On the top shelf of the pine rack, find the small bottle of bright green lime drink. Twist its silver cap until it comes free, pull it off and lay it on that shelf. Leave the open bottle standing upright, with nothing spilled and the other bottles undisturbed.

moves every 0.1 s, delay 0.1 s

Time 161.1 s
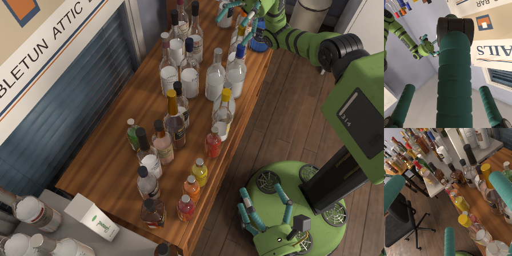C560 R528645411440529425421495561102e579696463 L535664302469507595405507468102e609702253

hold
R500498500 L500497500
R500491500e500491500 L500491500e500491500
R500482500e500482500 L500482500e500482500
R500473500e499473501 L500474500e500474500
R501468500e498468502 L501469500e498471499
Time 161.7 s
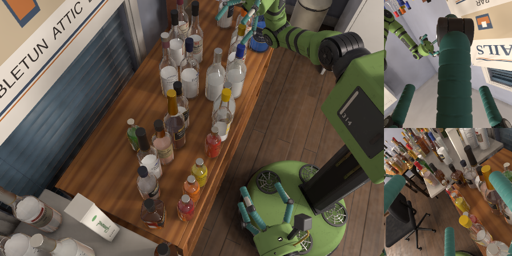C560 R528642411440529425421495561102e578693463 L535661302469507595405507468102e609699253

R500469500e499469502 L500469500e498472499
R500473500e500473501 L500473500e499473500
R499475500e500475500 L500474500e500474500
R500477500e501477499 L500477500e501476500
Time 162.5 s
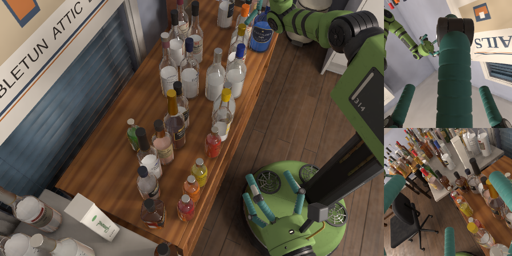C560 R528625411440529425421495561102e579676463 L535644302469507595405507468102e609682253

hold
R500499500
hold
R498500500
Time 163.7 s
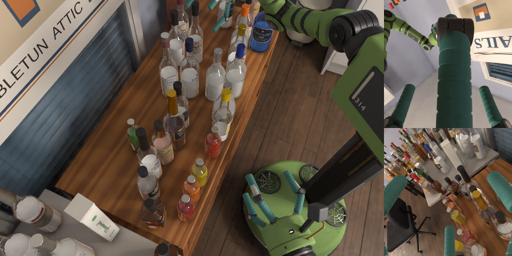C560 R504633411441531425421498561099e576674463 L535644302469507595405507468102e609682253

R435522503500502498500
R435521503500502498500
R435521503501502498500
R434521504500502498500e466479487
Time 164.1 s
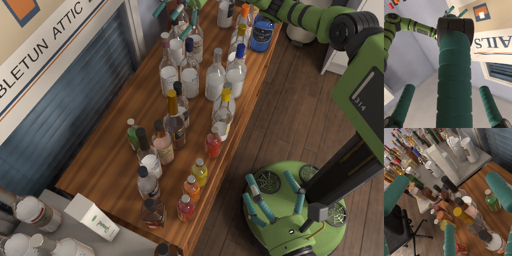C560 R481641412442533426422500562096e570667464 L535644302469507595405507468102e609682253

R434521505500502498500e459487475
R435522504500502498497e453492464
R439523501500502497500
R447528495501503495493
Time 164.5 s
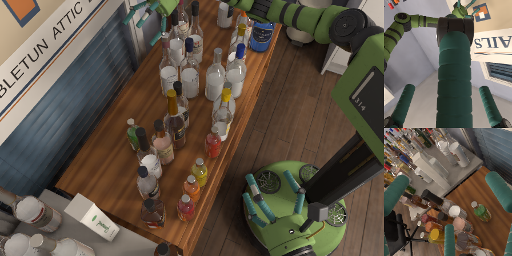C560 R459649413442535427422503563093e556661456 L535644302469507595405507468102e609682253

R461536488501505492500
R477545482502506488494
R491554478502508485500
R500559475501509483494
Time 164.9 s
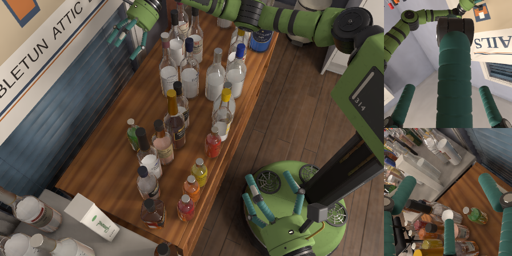C560 R446662409443543430426510567082e545659444 L535645302469507595405507468102e609682253

R504562473501509482500
R506563472501509482494
R506563472502510482500
R506562472502511482494
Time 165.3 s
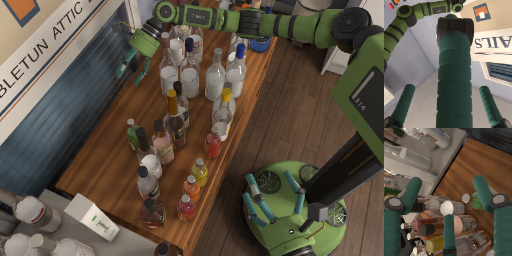C560 R447684400446556437438524575069e546665441 L535644302469507595405507468102e609682253

R506561472502511483500
R505555475502510484497e496515478
R505546480502508487500
R503533486501506490500
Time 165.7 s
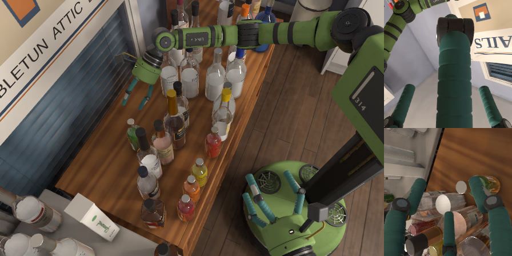C560 R449706389452569446455533583060e545672434 L535644302469507595405507468102e609682253

R502518492
hold
hold
hold
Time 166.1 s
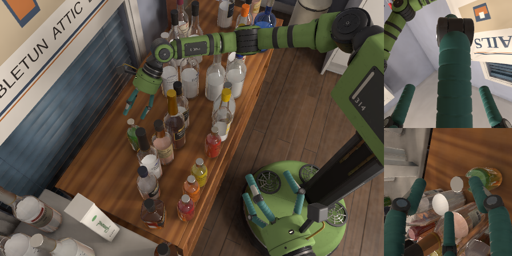C560 R450711387454572448459535584060e545673432 L535644302469507595405507468102e609682253

R499503498
R497508496500500500503
R494515493
R491520491500500500497
R489523489
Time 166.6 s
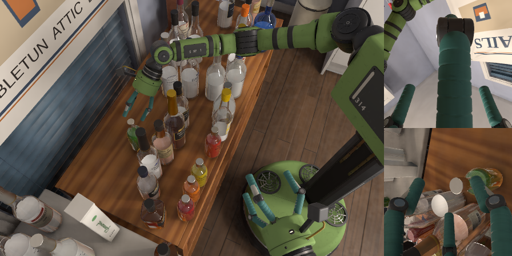C560 R449714386454572448459535584063e543673428 L535644302469507595405507468102e609682253

R488523488500500500494
R490520490
R493515492
hold
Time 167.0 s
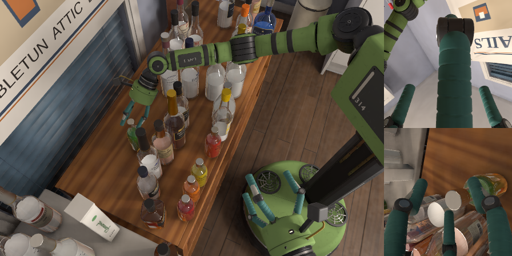C560 R445721382454572447459536584056e541672421 L535645302469507595405507468102e609682253

R499504499
hold
R500500500501500500460
R500500500501500500460
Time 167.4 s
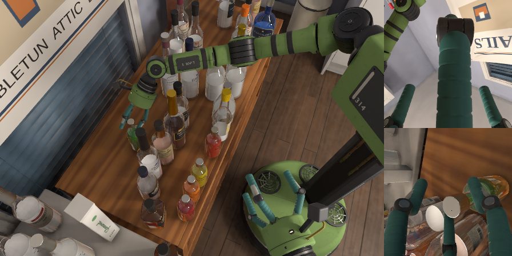C560 R444724381454572447459535584056e540672418 L535644302469507595405507468102e609682253

R500500500500500500460
hold
hold
hold
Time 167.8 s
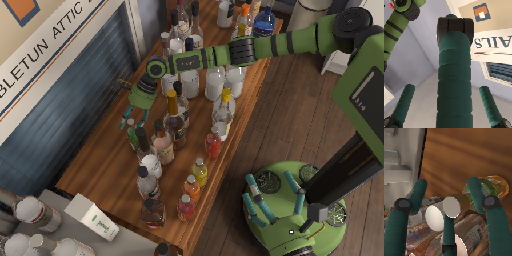C560 R444724381454572448459535584051e540672418 L535644302469507595405507468102e609682253

R500500500500500500460
R500500500500500500468
hold
hold
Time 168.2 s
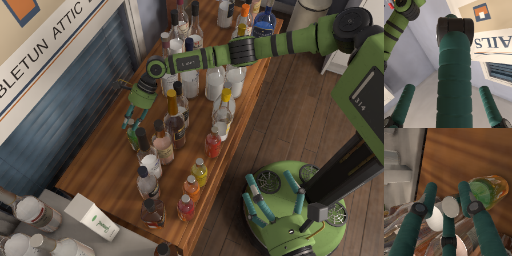C560 R445724381454572448459535584031e540672418 L535644302469507595405507468102e609682253

hold
hold
R500495499
R500488499
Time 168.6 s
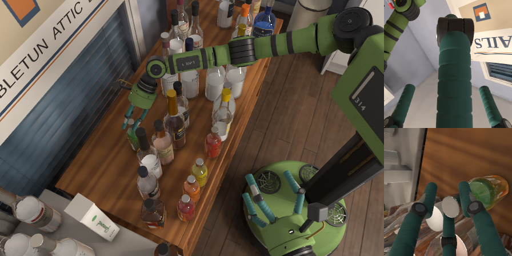C560 R444724382454572448459535584031e540672418 L535644302469507595405507468102e609682253

R502474499
R504459500
R509445500
R513437499
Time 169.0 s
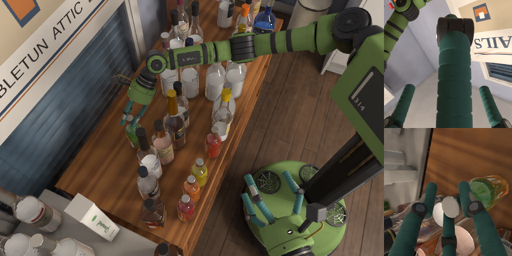C560 R445715381454572448459535584031e540671422 L535645302469507595405507468102e609682253

R515433498
R515432498e500485518
R514431498
R514430498
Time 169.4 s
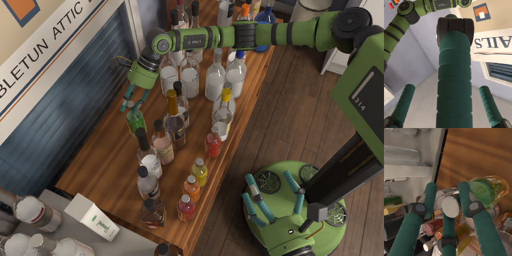C560 R450689381454572448459535584031e541666432 L535645302469507595405507468102e609682253

R515430498
R515431499
R517433497
R519437495
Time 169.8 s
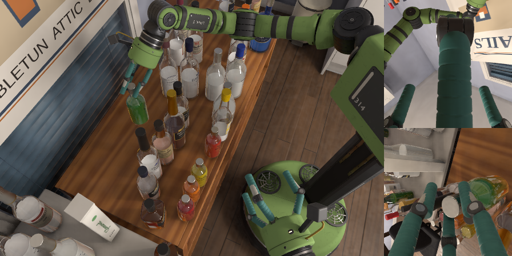C560 R455669380454572448459535584031e540660434 L535645302469507595405507468102e609682253

R525450488500501500500
R533464481500502500500 L502501500
R543482472500503500500 L506505501498499502500
R550494466500504500500 L512511503496499504500
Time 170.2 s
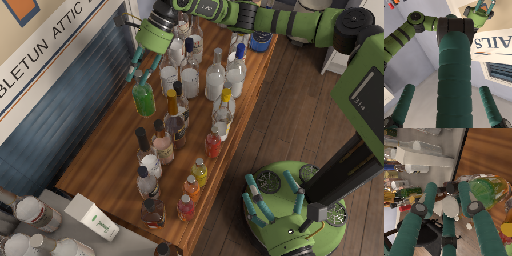C560 R464653376453572449461535585031e538653435 L535645302469507595405507468102e609682253

R554503462500504500500 L522522507492498509500
R556505461500504500500e503514498 L531533510489497512500
R557506460499504500500e499512490 L537541512486496515500
R557505460499504500500 L537545514485496516500
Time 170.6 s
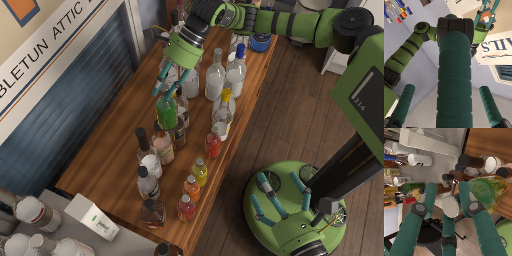C560 R483653363450572452465534587031e540657436 L543653305465513593406493466102e617686253

R556505460500504499500 L530546515484497516500
R555505461500504499500 L520545515483498516500
R555505461500504499500e488499470 L510545515482498515500
R555506460500504500500e486488471 L503545515482499515500
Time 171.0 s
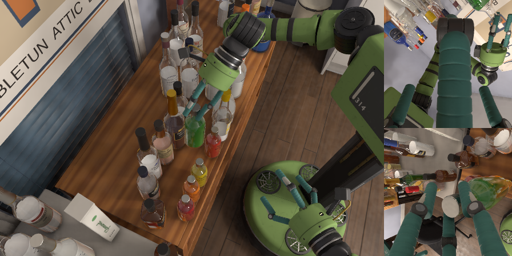C560 R502655350447572454470535589031e538660430 L552669310457524587412468466102e633694254

R556505460500504500500e484476470 L500545516482499514500
R555506462500505500500e484468466 L499545516481500514500
R552510466499505499500e486467467 L499546516481500514500
R545517473500505499500e490467468 L499546516480500513500
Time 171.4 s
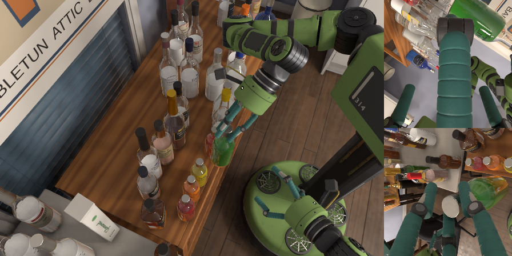C560 R524658334444571458476535591031e532650415 L552687317451536579421444476102e641698259

R533530485500505499500e494474484 L499547516480501512500
R521542497500506500500e498491494 L499546516480502512500
R511554509500506499500e502512508 L499547517479503511500
R505561515500506499500e506529513 L499548517479503510500e507510516
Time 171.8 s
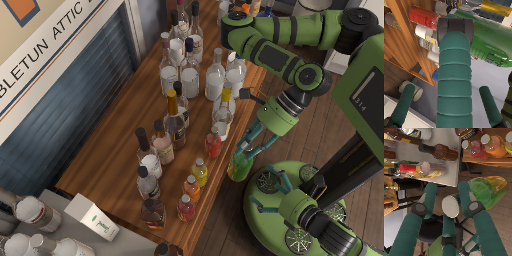C560 R533669331441571461481535592031e531645411 L551702321447545571429431491102e644701262

R503564518500506499500e509536516 L499548517479503510500e505510518
R503565518500507500500e511537516 L499549517479504509500e504511518
R503565518500507500500e513536516 L499549516479505508500e501510518
R503563517500507500500e514534516 L500548516479506507500
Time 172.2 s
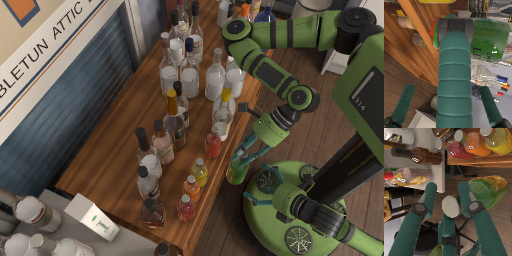C560 R534695338439571467490535593031e534659417 L550721328444558559438423516102e646705269

R502556515500506500500e510522511 L500544515481506506500
R503548513500505500500e497493498 L500538513483505505500
R502540511500504500500e485466484 L500531511486504504500
R501532509500503499500e483456473 L500525508489503503500
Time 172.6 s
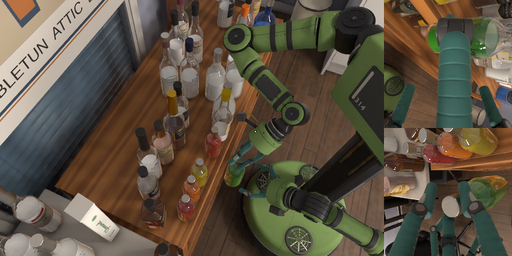C560 R534712342436571470496535593031e536664419 L550734333443565551444425535102e645707274

R500523508501503499500e486461472 L500518506492503502500
R500513506e492475480 L500511503
hold
hold
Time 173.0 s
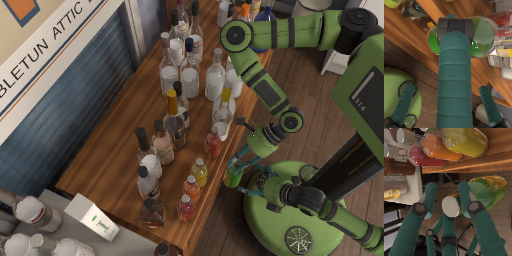C560 R534720344436572472499535594031e531650410 L550740335444568547447427543102e644709277

hold
hold
hold
L498501502
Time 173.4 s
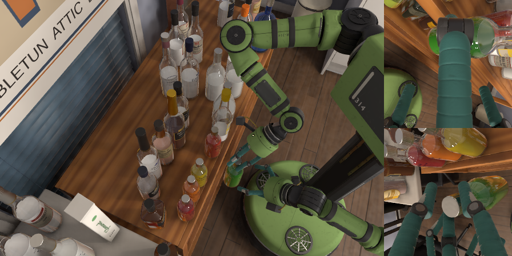C560 R534720344436572472499535594031e531650410 L550740335444568546447427543102e644709277

L494503505
L489507510
L484511513
L480513516
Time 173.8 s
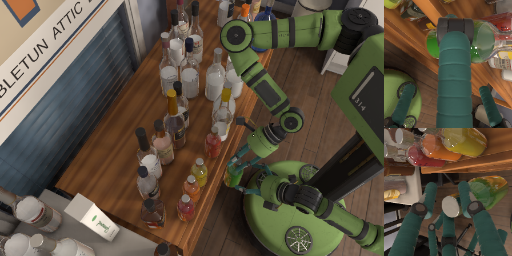C560 R534720344436572472499535594031e531650410 L547742338444568547447427543102e641710280

L479513517
L482512516
L486509512
L492505508
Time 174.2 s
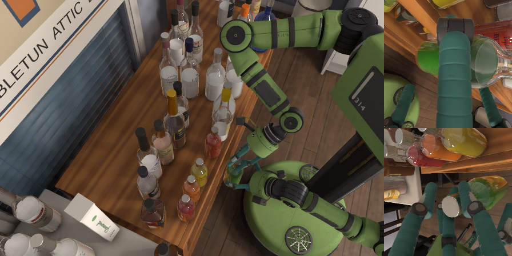C560 R534720344436572472499535594031e531650410 L540747343444568547447427543102e635711285

hold
hold
L500500499500500500460
L500500499500500500460
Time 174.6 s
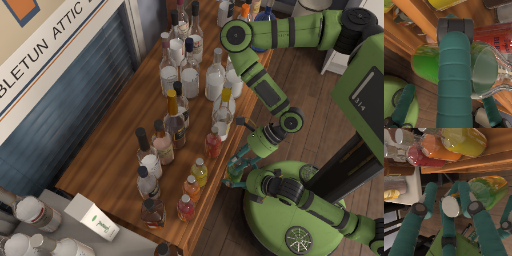C560 R534720344436572472499535594031e531650410 L539747344444568547447427543102e634711286

L500500499500500500460
L501500500500500500460
L500500500499499500460
L501500500500499500490
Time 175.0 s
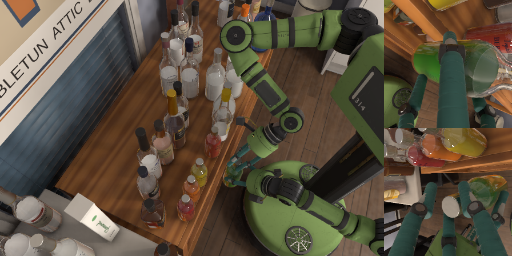C560 R534720344436572473498535594031e531650410 L539747344444569546447427543065e633711286

L501500500500500500490
L500500500500500501490
L500500500
hold
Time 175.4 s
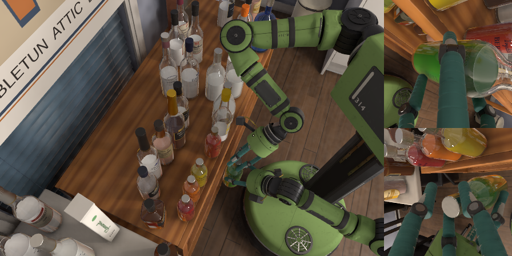C560 R534720344436572472498535594031e531650410 L539747344444568546447427543065e633711286

hold
hold
hold
R500499500500500500521
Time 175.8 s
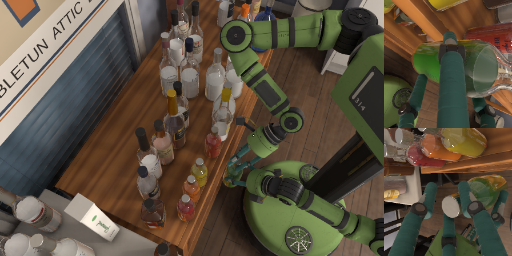C560 R534720344436572472498535594031e531650410 L539747344444568546447427543065e634711286

hold
hold
hold
R501501501500500498500
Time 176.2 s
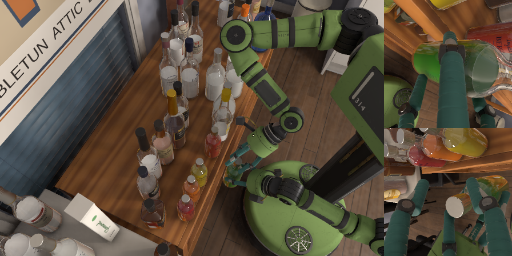C560 R534720344436572472498535594052e531650410 L539748344444569546447427544065e634711286

R501501500501500496500
R501501500503500492500
R501501500506500488500
R501501501508500484500
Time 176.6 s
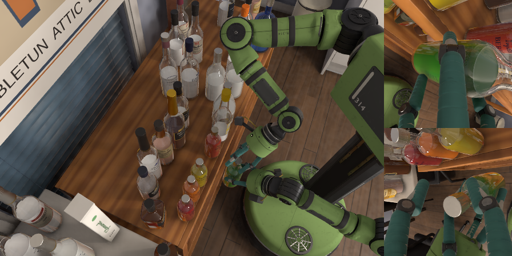C560 R534720344442577475501532595052e531648411 L539748344443568546447427543065e634711286

R502500501508500480500
R503500501508500479500e499480506
R504500501509500478500
R504500501509500478500
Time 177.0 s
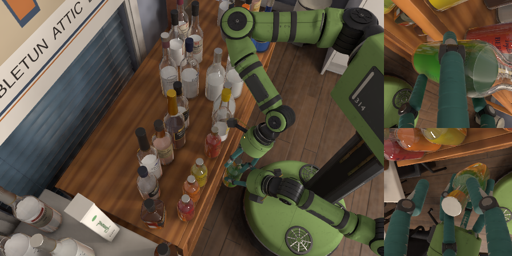C560 R535721345462591484507520598052e531641413 L539747344443568546447427543065e634711286

R503499501509500478500
R503499501509500479500
R503499501508500480500
R504500501507500482500e499496492
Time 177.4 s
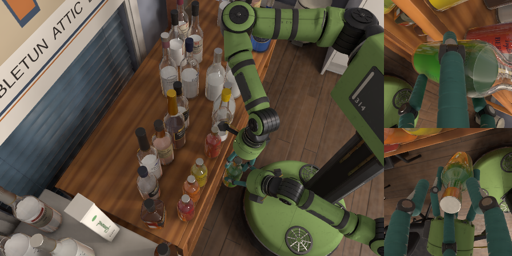C560 R536721345484599494511508599052e531639412 L539747344443568546447427543065e634711286

R503500501505500486500
R502499500503509491500
R501500500501524496500
R501500500500537499500
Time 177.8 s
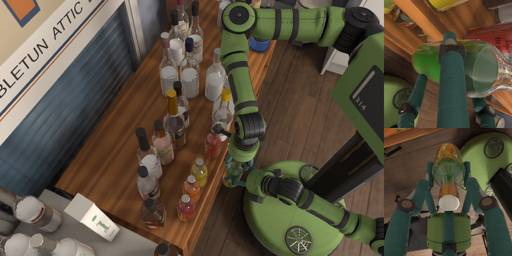C560 R537720345500600500517500599052e530638410 L539748344443568546447427543065e634710286

R501500501500544500500
R500500501500546500500e500502501
R500500500500547500500
R500500500500538500500
